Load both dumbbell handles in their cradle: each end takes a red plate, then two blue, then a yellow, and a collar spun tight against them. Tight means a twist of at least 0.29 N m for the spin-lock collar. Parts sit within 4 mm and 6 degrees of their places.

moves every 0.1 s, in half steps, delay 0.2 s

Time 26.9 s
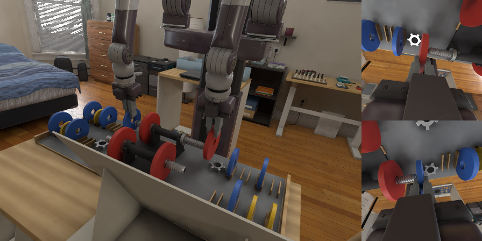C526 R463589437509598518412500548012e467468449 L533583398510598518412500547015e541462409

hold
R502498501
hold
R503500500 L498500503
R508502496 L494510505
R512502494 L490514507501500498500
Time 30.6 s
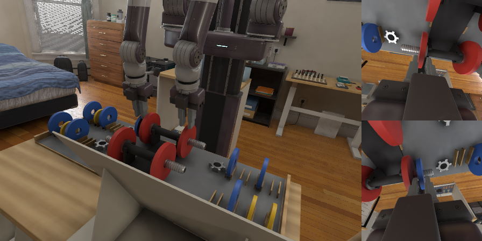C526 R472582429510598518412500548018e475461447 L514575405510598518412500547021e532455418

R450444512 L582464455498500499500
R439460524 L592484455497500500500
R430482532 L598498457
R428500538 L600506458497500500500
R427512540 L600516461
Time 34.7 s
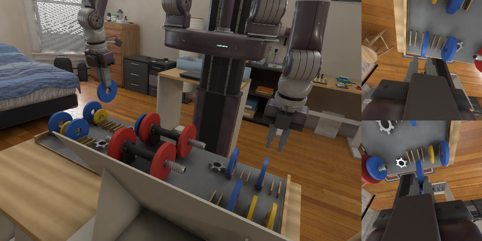C526 R435560452510598518412500548012e456443469 L574577377507599514412500547021e573458399

R590456458496500502500
R598476451493500502500
R601492451493500502500
R601496451493500502500
R601498451494500501500
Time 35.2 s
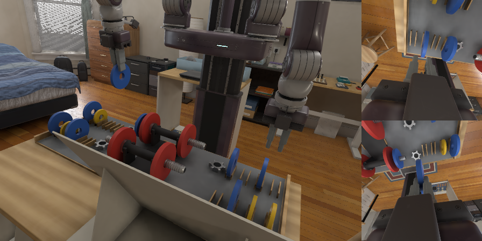C526 R456547441506599514412499548012e473434467 L574577377507599514412500547021e573458399

R601496451493500502500
R601496451493500502500
R600496448493500502500
R600498448492500501500
R602498449492500501500
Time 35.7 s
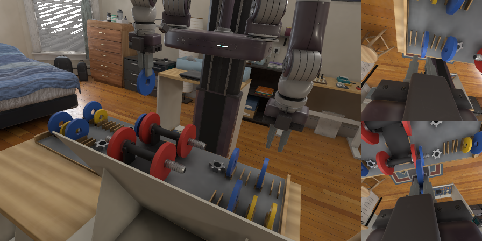C526 R481547428503600509412499548012e488434462 L574577377507599514412500547021e573458399

R602498449493500502500
R602498449493500502500
R602500449492500501500
R602502449492500501500
R599514450490500503500
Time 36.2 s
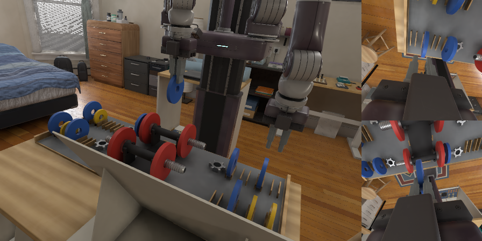C526 R507547414500600503412499548012e504438457 L574577377507599514412500547021e573458399

R594528453490500503500
R579554462
R562578472
R535598484
R515606494
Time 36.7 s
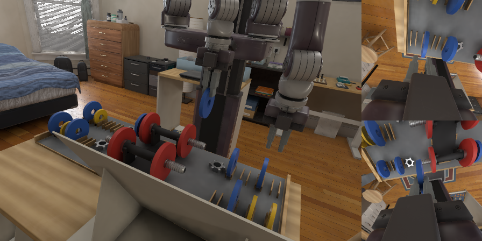C526 R530556402498600498412499548012e517452449 L574577377507599514412500547021e573458399

R503608500
R502604501
R500584503
R500560503
R500530500
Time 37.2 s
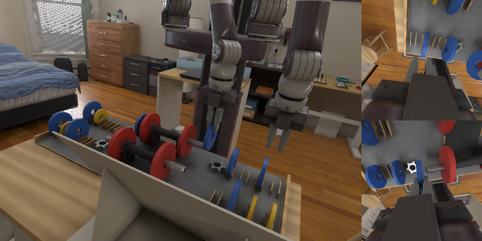C526 R533584400498600498412499548012e521474442 L574577377507599514412500547021e573458399

R499510502
hold
hold
hold
R491500506
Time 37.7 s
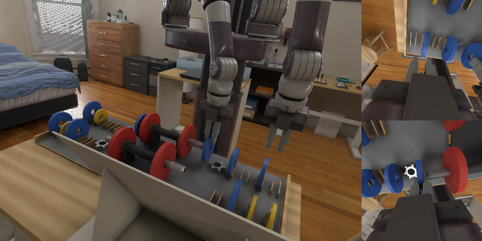C526 R533590400498600497412500548012e521477442 L574577377507599514412500547021e573458399

R481500511
R475500516
R472500517
R468500518
R468498518
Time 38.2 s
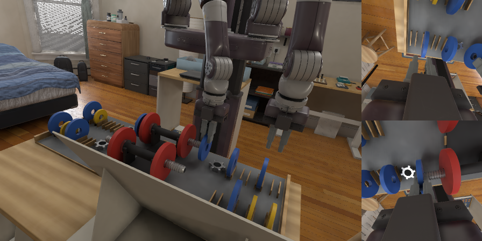C526 R529590403499600497412500548012e518476442 L574577377507599514412500547021e573458399

R472498517
R479498514
R487498510
hold
hold
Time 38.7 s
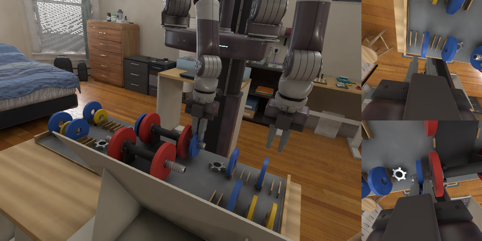C526 R523590406498600497412500548012e515473442 L574577377507599514412500547021e573458399

hold
R500500503500500500514 L496500505500500500512
R499496502500500500506 L494500505
R499480504 L491502506
R496454505 L488502506
R494426508 L485502506501500498500
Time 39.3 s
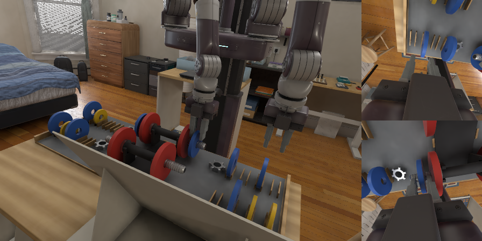C526 R523589406498600497412500548018e515472442 L574577377507599514412500547033e572458399

R484406511 L484502508
R459408514 L483502509
R432422516499500502500 L480502510
R410448519 L477502510
R395472518 L476502509501500498500
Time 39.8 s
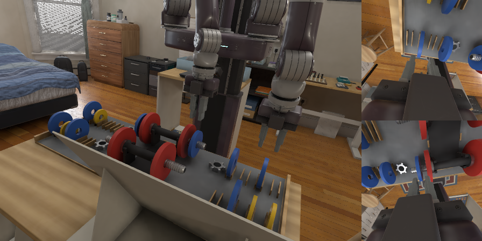C526 R517569408499600496412500548018e509452449 L570577379508599515412500547033e569458399

R390490519 L474502511
R387500519500500503500 L474502511
R387502519 L475504513502500501500
R386504521499500502500 L473504512503500500500
R384504520498500503500 L473502512
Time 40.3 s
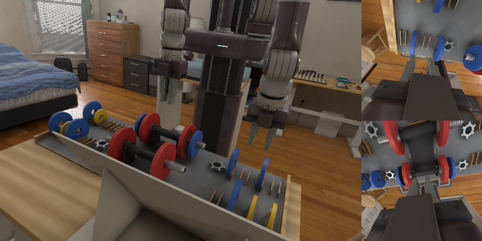C526 R490563412498600496412500548018e492447451 L563578381509598515412500547033e564459400

R383506521 L473502512
R386510521 L476502512
R387514519499500502500 L477504510501500498500
R388522518 L478504509
R391528517498500503500 L478504509
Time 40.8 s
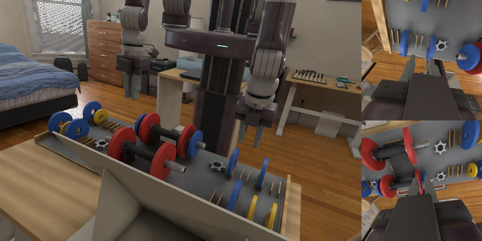C526 R461564416498600494412501548018e473448454 L557578384509598517412500547033e559459401

R392534516 L483502509502500501500
R392538516 L487502507
R395542515 L488502506
R401542515499500504500 L491502506
R419536514 L494502505
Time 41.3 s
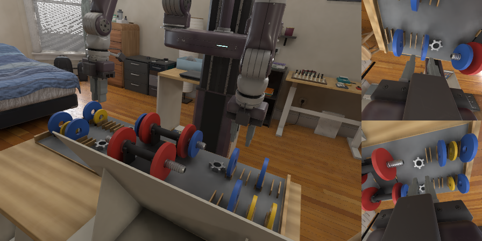C526 R433572420497600493412501548018e456459457 L552579385510598518412500548033e556460402

R441528511 L495502504
R470516507499500502500 L498502503
R489506504
hold
hold
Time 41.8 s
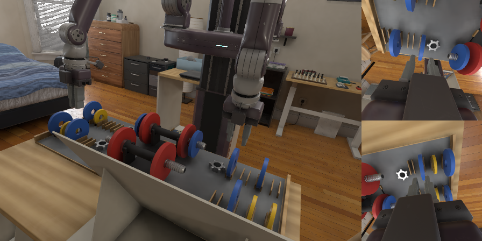C526 R418578422496600493412500547018e448467459 L550579386510598518412500547033e555460402

R498524499499500502514 L504524505
R497548498 L506546509
R500562497 L506560512
R500560497500500500500 L506560512500500500500
R501554498 L506554512
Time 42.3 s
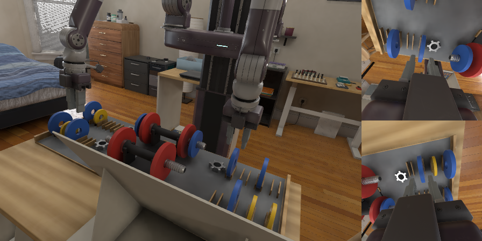C526 R417585422496600492412500547032e447474457 L551585387510598518412500548033e554466400

R500544500 L507542510
R500526500 L505524506
L502510504
hold
hold
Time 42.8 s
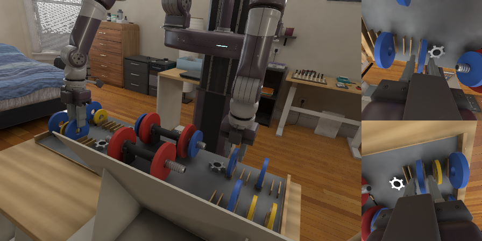C526 R417595421496600493412500547032e446482456 L552595389510598518412500547033e554474399

R502502501500500500468 L502502501500500500468
hold
hold
hold
R502498501 L500498503
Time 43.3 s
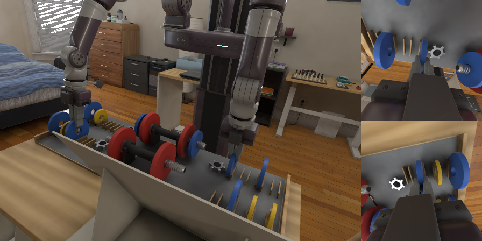C526 R417595421496600493412500547012e446482456 L552595389510598518412500547012e554474399

R502484501 L500480503
R502462501 L500454500
R500434500 L498424499
R506416502 L491406496
R522416491 L467416480493500502500
R543430477 L442440463488500506500
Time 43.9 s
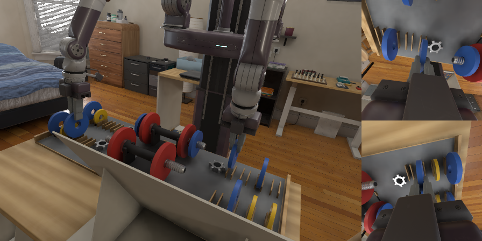C526 R417584421496600492412500547012e448472457 L551582388510598518412500548012e554462402

R562460465 L424470452486500509500
R576488457501500498500 L415494447483500509500
R580516458 L415516450483500509500
R576532460 L418528452483500509500
R566548467500500500500 L426546458486500509500
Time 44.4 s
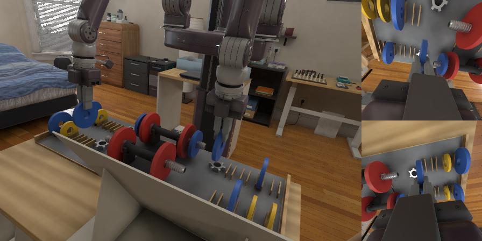C526 R433576412496600493412500548012e458464452 L532576377503600505412501547012e546459406

R553554473 L434558462486500509500
R539548482 L451554472490500507500
R527534488 L467538480491500506500
R515516497500500500500 L483518489
R507502500 L496504499
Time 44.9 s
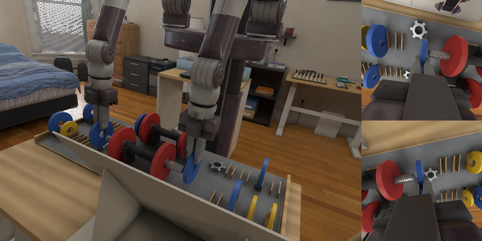C526 R445589405496600494412500548012e465475446 L516589368497600495412500547012e539474404

hold
hold
R510502497 L492500507
R519506492 L483504509
R524504488 L477504513
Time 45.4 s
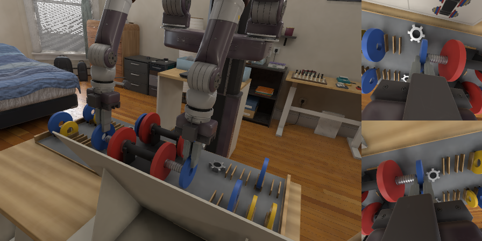C526 R446590405496600494412500548012e465476445 L515589368497600494412500547012e538475405

R527500488 L475500516
R532498484 L470498520
R535498484498500499500 L467498520
R532498484 L472498517
R524498488 L479498514
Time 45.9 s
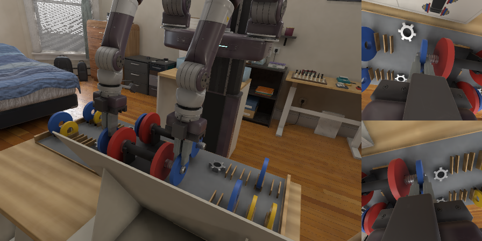C526 R454590401497600494412500548012e470477443 L508590372497600494412500547012e534476407

hold
R504498498 L496498505
hold
hold
R502500501499500502514 L502500501500500500514
